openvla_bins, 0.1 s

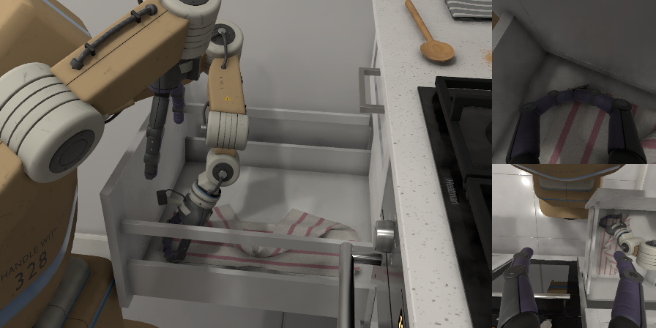R -113 -34 804, -11 82 56, 15 -54 83, 126, tips 0 -74 146, 0 74 147. L -166 188 1177, -52 79 33, -28 -52 80, 0, tips 0 7 131, 0 -7 131. Camera 1245, 0 -84 -55

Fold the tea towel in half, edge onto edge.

128 128 128 128 128 128 255 128 128 128 128 128 128 124 129 127 128 128 128 0 128 127 127 128 130 127
